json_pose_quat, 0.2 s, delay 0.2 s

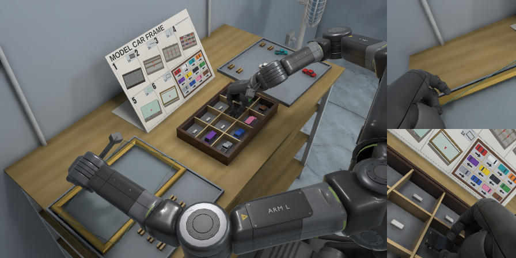R 489 -159 47, 5 1 -100, 99 -13 4, 7, tips 15 31 124, 16 60 125, 7 45 62, -10 43 56, -22 42 50. L 670 353 95, -2 -31 -95, -100 5 0, 55, tips 15 1 124, 15 -94 125, 6 -44 74, -10 -40 66, -22 -39 60. Base. Camera 129 701 868, 38 -60 -71, -85 -52 -1
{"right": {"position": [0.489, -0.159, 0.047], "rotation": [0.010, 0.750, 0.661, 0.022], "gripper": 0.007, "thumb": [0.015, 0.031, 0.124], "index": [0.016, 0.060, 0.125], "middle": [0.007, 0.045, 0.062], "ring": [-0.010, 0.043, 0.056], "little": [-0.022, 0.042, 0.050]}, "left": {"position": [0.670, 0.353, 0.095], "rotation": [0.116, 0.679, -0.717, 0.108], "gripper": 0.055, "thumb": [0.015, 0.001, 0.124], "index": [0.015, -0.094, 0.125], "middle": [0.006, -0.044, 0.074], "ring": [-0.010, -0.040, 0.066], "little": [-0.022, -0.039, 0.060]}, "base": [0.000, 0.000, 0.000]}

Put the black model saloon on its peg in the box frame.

{"right": {"position": [0.489, -0.159, 0.031], "gripper": 0.000, "thumb": [0.016, 0.044, 0.120], "index": [0.017, 0.047, 0.121]}, "left": {"thumb": [0.015, 0.001, 0.125], "index": [0.015, -0.095, 0.126], "middle": [0.006, -0.043, 0.073], "little": [-0.021, -0.039, 0.060]}}
